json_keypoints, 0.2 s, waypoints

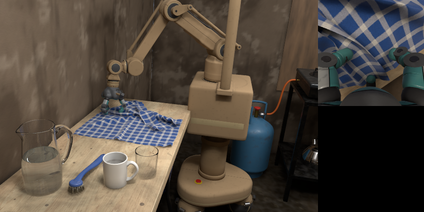R 536 364 26, 3 18 -98, 95 31 8, 75, tips 0 -48 119, 42 24 119, -42 24 119. Camera -14 1713 592, 20 -91 -35, -97 -23 4
{"arm": {"points": [532.3, 342.3, 144.3, 490.4, 348.6, 22.3, 580.7, 378.4, 30.1], "thumb": [0.0, -48.1, 119.5], "index": [41.5, 24.0, 119.4], "middle": [-41.7, 24.1, 119.5]}}

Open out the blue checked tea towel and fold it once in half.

{"arm": {"points": [532.5, 342.5, 140.8, 490.4, 348.7, 18.8, 581.2, 378.6, 26.7], "thumb": [0.0, -48.3, 119.5], "index": [42.2, 24.4, 119.6], "middle": [-42.4, 24.0, 119.6]}}
